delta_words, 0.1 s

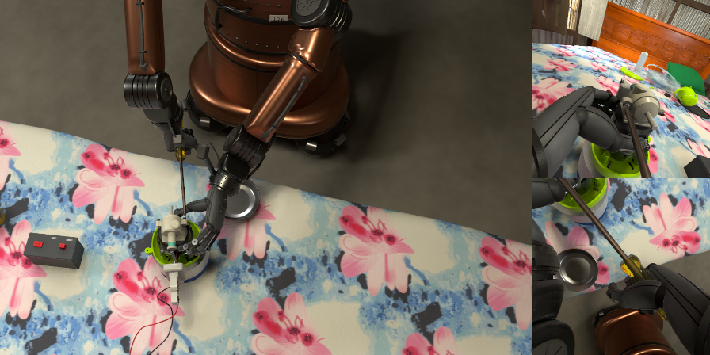R -126 1135 647, 77 63 9, -62 78 -8, 0, tips 29 46 96, 17 34 55, 5 33 55, -7 29 51. L -162 1135 453, -87 34 -35, -37 0 93, 56, tips 13 -4 105, 18 -72 106, 3 -72 105, -11 -75 102. Camera 1273, 1 89 45, 100 -1 0

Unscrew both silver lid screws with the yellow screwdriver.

R left 5 down 6 near 2 tipnear 1 tipleft 9t500502500i501503495m500502494r500504497 L left 1 down 1 away 1 tipaway 0 close 15t502467495i499521497m501511498r500504500
